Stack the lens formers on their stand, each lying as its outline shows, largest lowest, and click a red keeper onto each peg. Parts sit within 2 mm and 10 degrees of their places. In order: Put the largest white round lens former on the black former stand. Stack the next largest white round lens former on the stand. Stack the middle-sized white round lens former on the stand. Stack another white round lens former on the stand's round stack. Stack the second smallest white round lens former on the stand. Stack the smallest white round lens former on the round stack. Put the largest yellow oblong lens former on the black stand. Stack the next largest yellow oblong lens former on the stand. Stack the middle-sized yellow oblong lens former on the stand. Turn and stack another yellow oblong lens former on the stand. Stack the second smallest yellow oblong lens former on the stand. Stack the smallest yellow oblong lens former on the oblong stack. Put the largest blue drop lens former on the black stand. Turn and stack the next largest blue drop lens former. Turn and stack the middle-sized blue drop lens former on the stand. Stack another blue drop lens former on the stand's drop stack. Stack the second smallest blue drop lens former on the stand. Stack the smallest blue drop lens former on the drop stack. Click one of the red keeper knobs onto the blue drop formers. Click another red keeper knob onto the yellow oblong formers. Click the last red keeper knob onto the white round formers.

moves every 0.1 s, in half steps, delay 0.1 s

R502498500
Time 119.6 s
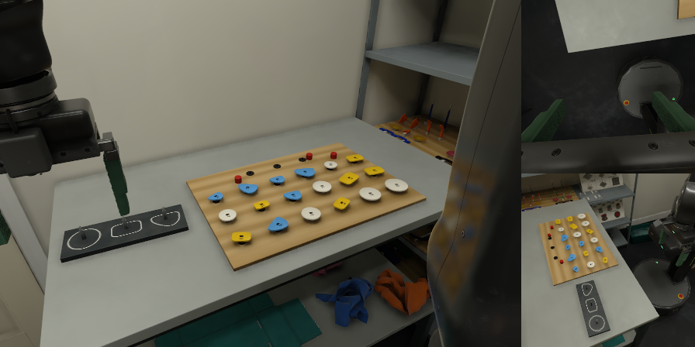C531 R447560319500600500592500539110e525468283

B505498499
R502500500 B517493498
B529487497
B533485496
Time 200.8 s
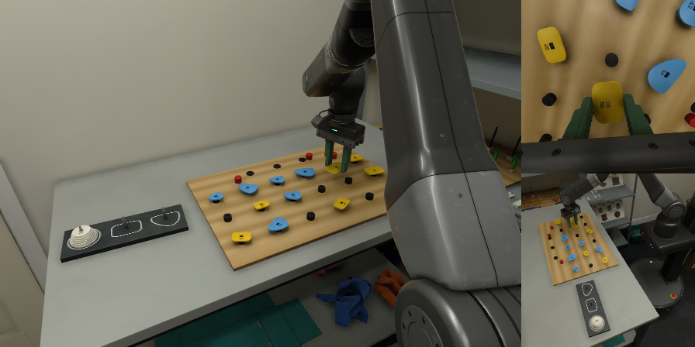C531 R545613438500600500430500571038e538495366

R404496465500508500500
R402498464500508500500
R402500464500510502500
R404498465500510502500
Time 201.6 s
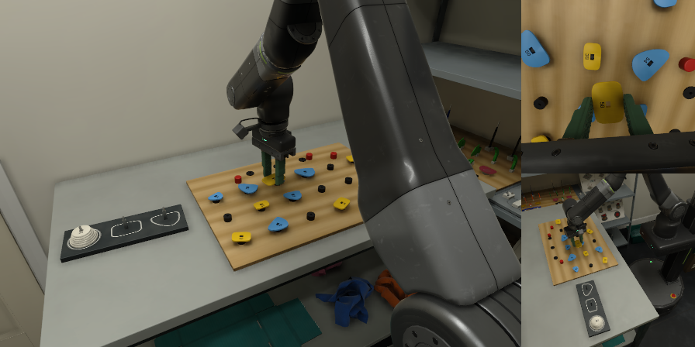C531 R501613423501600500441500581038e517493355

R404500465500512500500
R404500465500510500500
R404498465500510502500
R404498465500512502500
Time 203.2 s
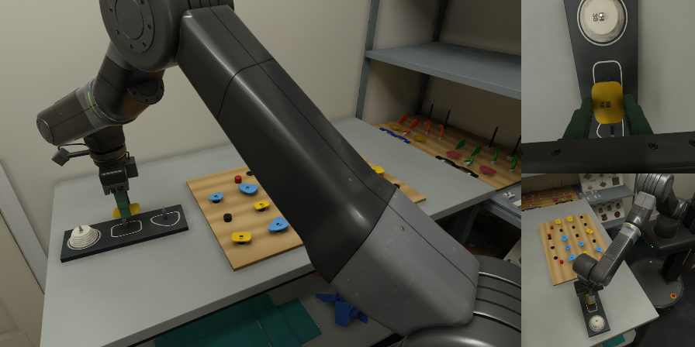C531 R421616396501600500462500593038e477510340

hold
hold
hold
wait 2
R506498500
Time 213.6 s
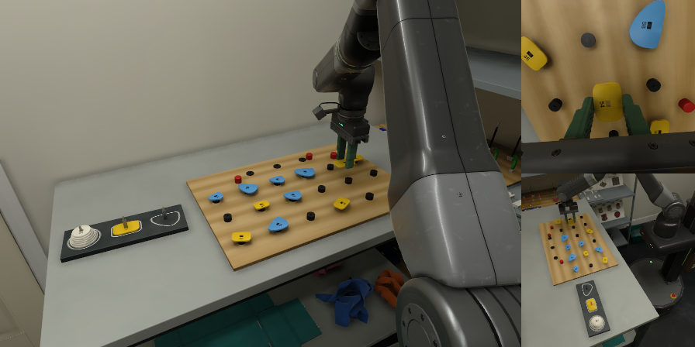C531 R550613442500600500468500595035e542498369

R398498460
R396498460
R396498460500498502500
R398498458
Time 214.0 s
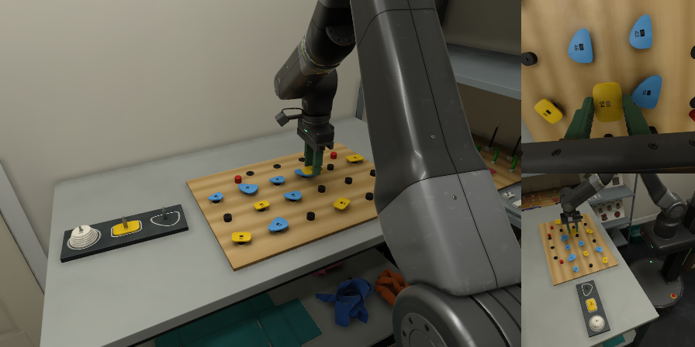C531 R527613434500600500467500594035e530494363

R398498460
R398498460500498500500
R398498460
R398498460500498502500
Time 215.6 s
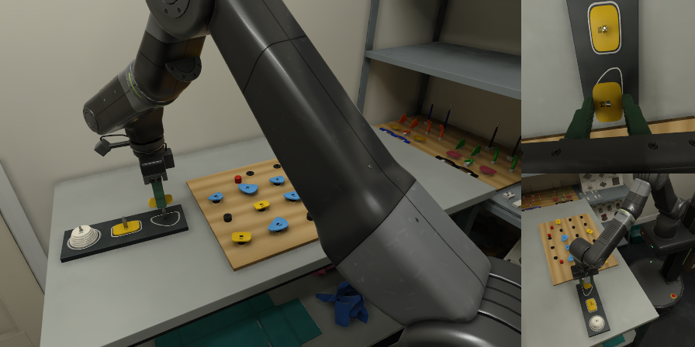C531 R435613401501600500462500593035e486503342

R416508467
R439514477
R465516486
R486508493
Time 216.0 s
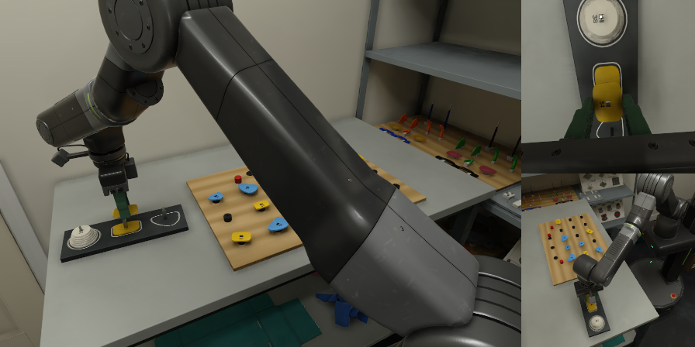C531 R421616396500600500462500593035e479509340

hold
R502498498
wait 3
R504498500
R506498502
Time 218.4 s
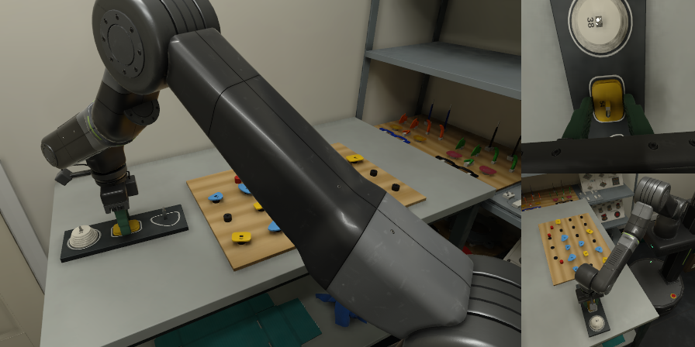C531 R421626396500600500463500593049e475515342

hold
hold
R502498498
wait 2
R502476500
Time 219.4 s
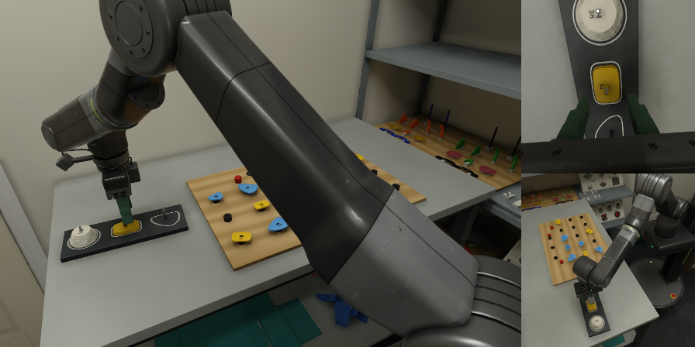C531 R427615399500600500463500593047e481507341

R592488545500502500500
R597498550
R599498550
R599498550500502500500
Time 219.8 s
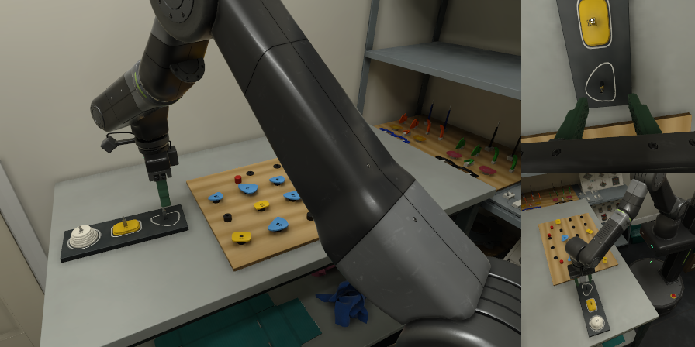C531 R445614408500600500464500593050e489503346

R599500550
R599500550
R597498550
R597500550500502500500
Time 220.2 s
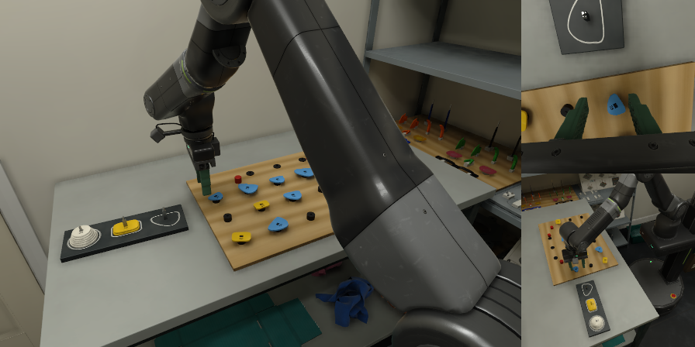C531 R469614421500600500464500593050e502499354

R599500550
R599500548502502498500
R597500548502502498500
R597500550500502500500
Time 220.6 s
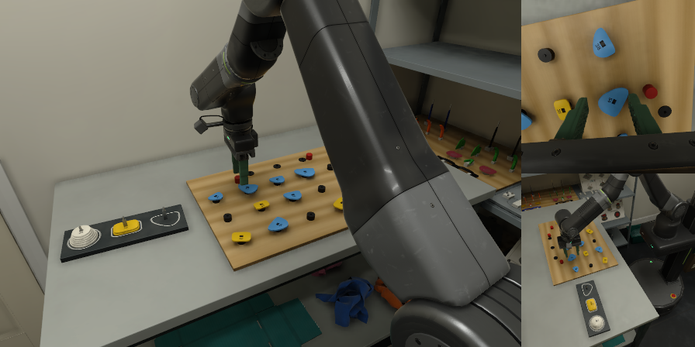C531 R491614431500600500466500594050e512499361

R597500550500502500500
R597500550
R597498550500502500500
R597498548
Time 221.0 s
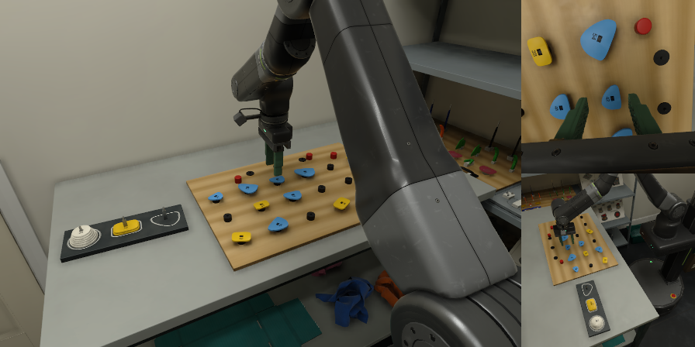C531 R513614443499600500467500594050e523501368

R597500548502502498500
R595500549502502498500
R595500549
R597500550500502500500
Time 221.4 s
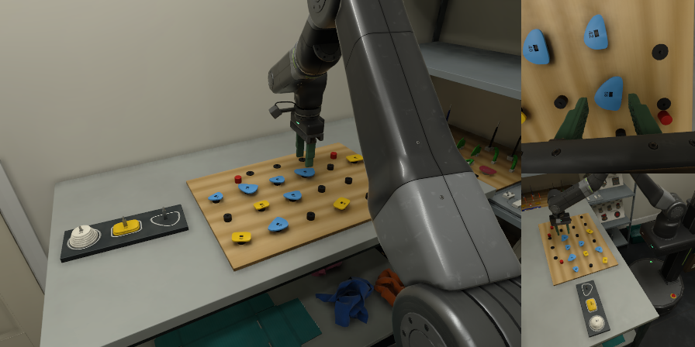C531 R535615454500600500468500595050e534506375

R597500548
R595500547
R595502547
R590508545502502498500
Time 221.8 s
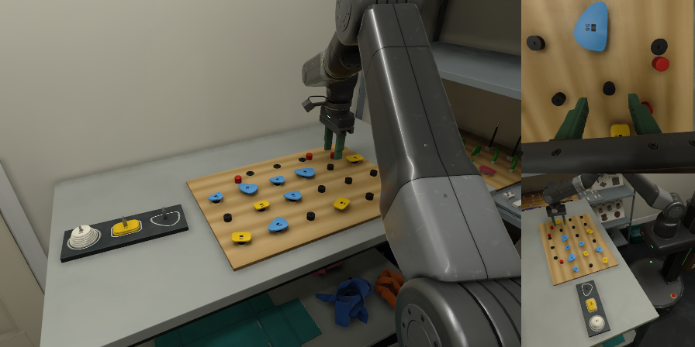C531 R556615465500600500469500595050e545514383

R582514541
R560512529
R539508518
R518502507
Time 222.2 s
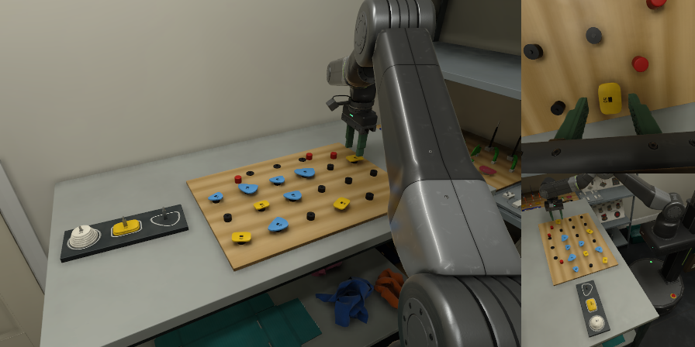C531 R570618472500600500470500595050e553523388

hold
R498498498500500500500
hold
hold
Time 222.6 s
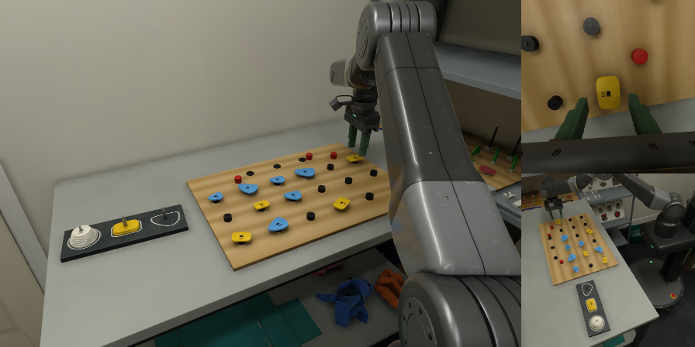C531 R571618472500600500470500595050e553523388

hold
hold
R498498498
R496498496
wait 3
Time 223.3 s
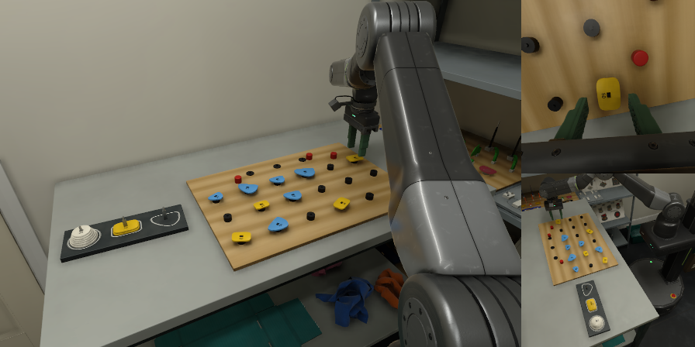C531 R571618472500600500470500595050e553523388

R498510498
R498522498
R498524498500498500500
R498518498
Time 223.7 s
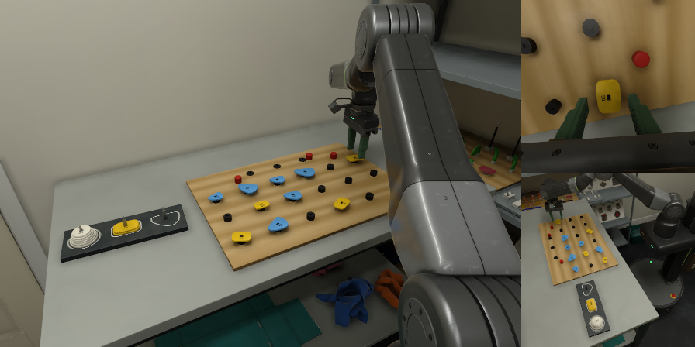C531 R571621472500600500470500595050e553524389

R498510498
R498506498
hold
R500500498
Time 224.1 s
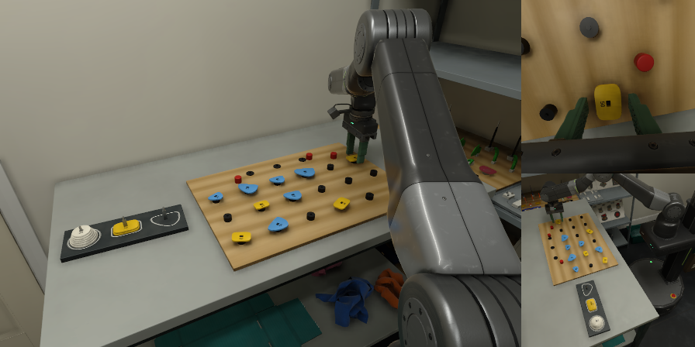C531 R570624472500600500469500595050e553526390

R500498498500500500478
hold
hold
hold
hold
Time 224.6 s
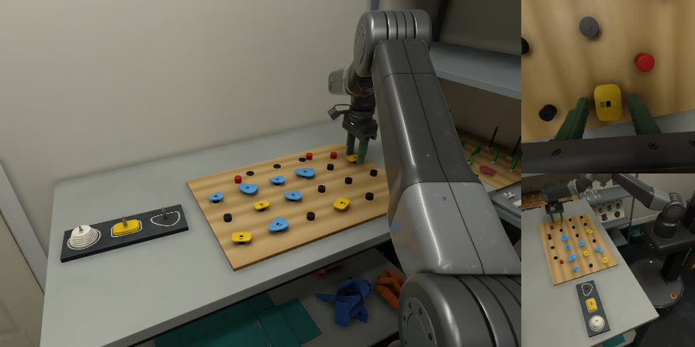C531 R570624472500600500469500595033e553526390

hold
R498496498
R498488498502500500495
R498476498
R496460496
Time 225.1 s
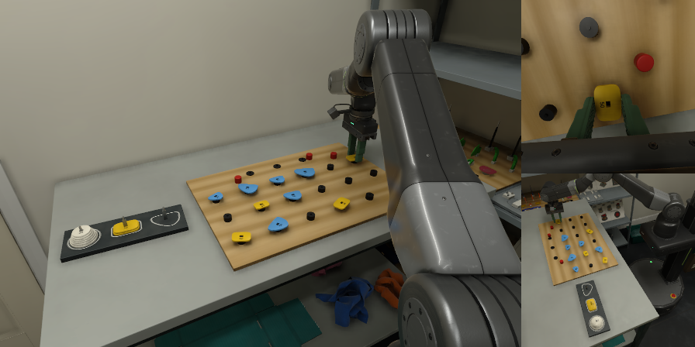C531 R570624472500600500469500595033e553526389

R490452493
R483464487
R477482485
R485494489
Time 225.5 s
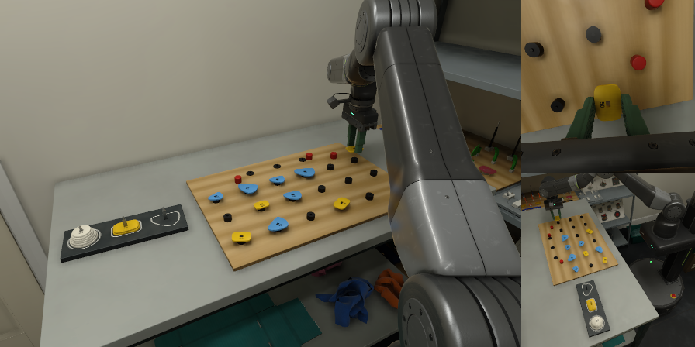C531 R568615470500600501469499595033e551519386

R494496496
hold
hold
R481492489
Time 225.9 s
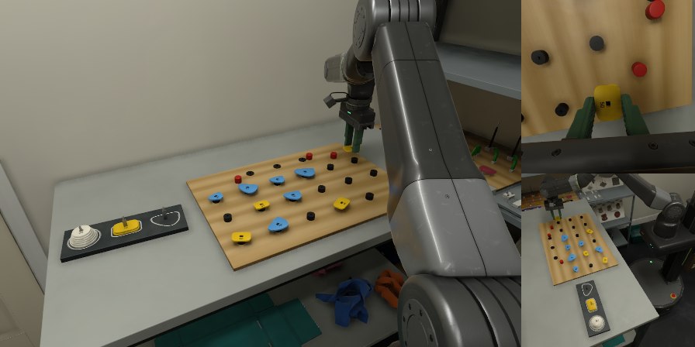C531 R566615470500600500469499595033e551519386

R457488478
R434488464
R418492453
R407494449
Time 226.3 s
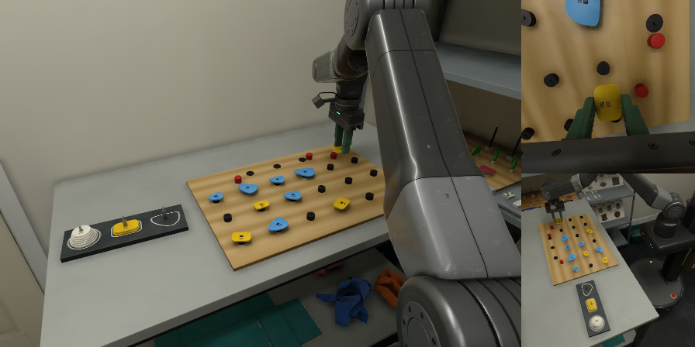C531 R553613463500600501469499595033e544511381

R403496448498498500500
R403498448
R403498448
R405498447500498500500
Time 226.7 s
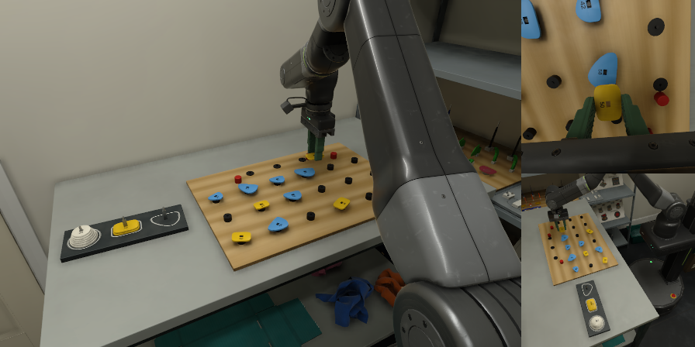C531 R534613454500600500468500595033e535506376

R405498447
R403498448500498502500
R403498448
R405498449
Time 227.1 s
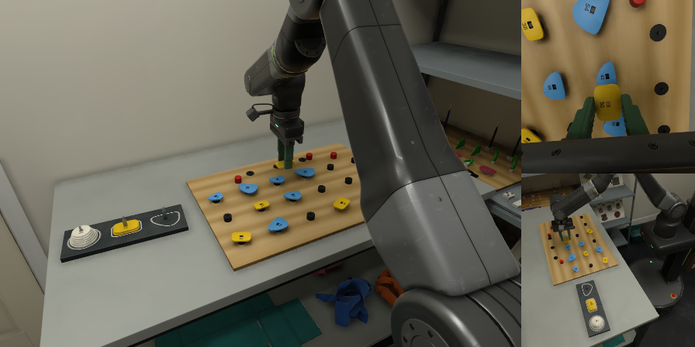C531 R510613441500600500467500594033e522500366

R405498449500498500500
R405498447
R405498449500498500500
R405498449500498502500
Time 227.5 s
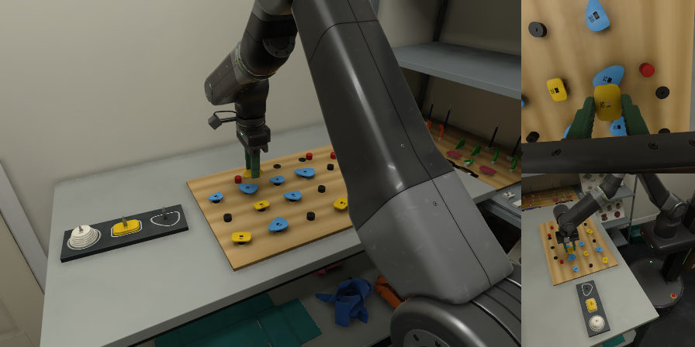C531 R488613430501600500465500594033e511499359

R405500449500498502500
R405500449
R405498449500498500500
R405498449
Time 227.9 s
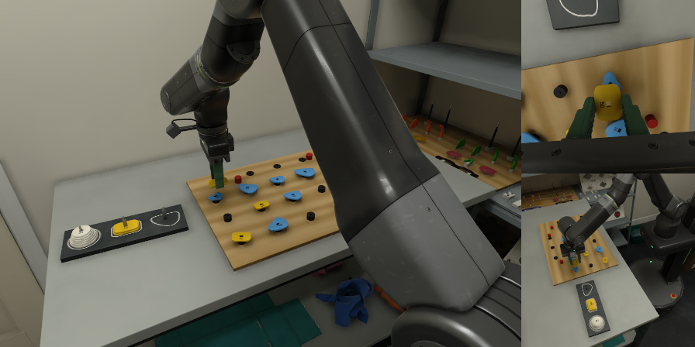C531 R469613421500600501465500593033e503499354

R405498449498498502500
R407498449
R407498449
R405500449500498500500
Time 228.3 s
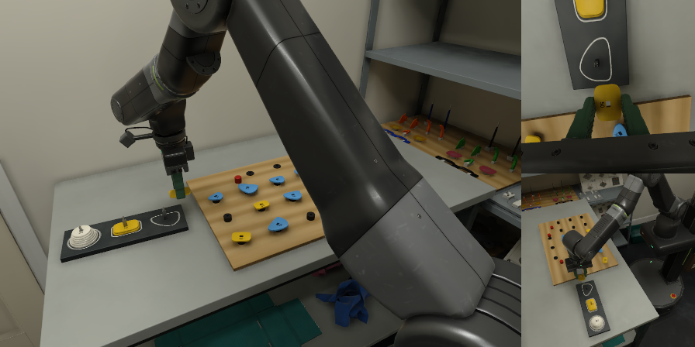C531 R448613410500600500463500593033e493501348

R407500451
R412502453
R422506456
R442512469
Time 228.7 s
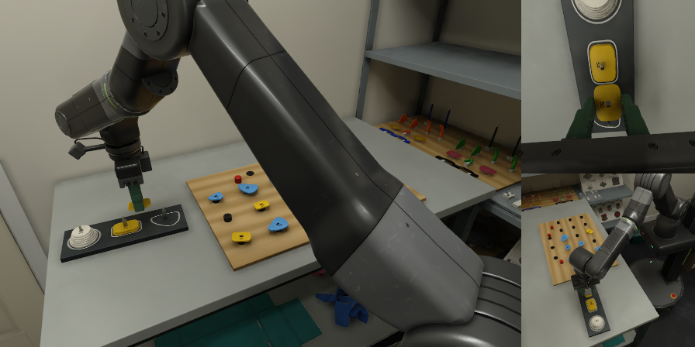C531 R427614399501600500463500593033e482506342

R465516480
R486510491
hold
hold
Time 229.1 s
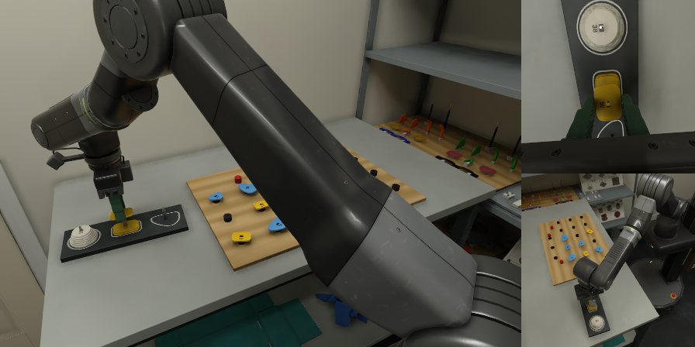C531 R420617396500600500463500593033e477511340

hold
hold
R504498500
R506498500
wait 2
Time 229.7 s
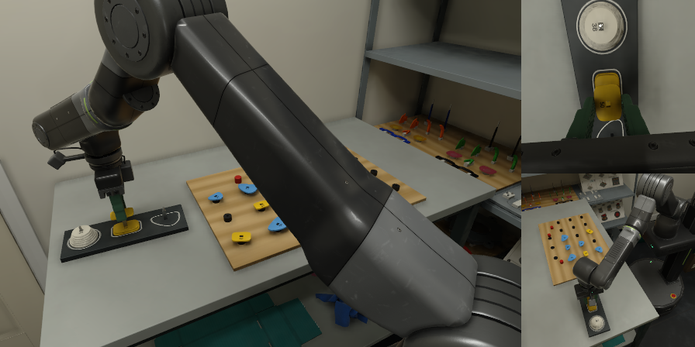C531 R420617396500600500463500593033e477510340

hold
R502508498
R502516498
R502520498
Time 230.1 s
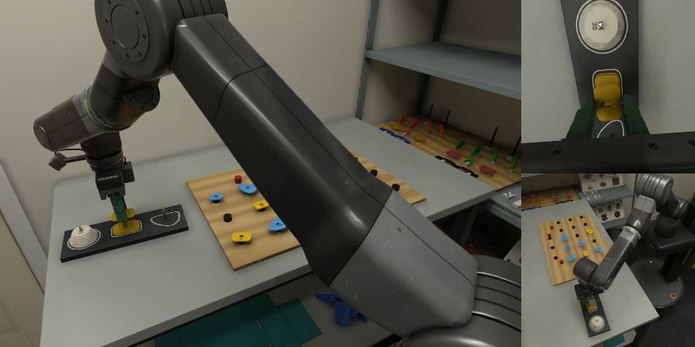C531 R420619396500600500463500593033e477511340

R502520498
R502522498
R502522500
R502516500
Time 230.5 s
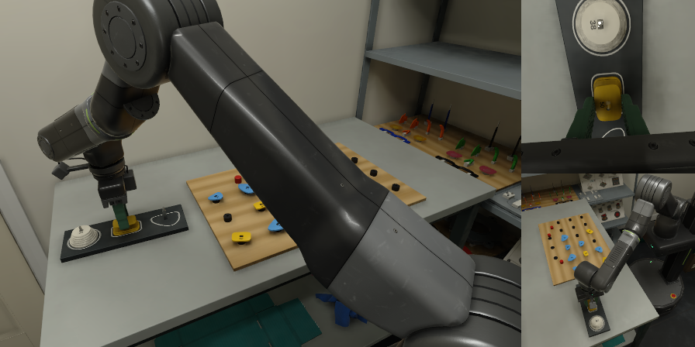C531 R420624396500600500463500593033e475514341

R502508498500500500515
R502502498502500502512
hold
R502498500500500500500
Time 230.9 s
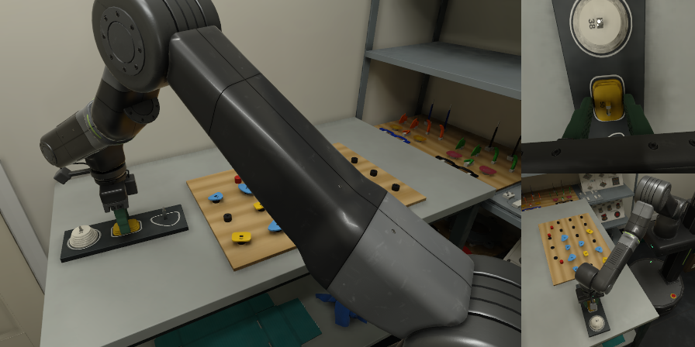C531 R420625396500600501463499593047e475514341

hold
hold
hold
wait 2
R504476498
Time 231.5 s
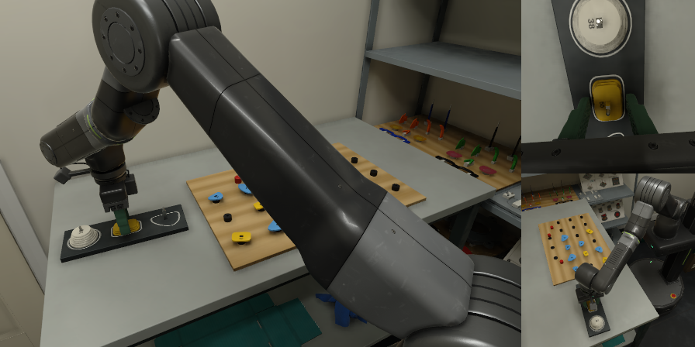C531 R420625396500600500463500593045e475514341

R510454499
R534444504500498500500
R564450510500494500503
R589468513500492500500
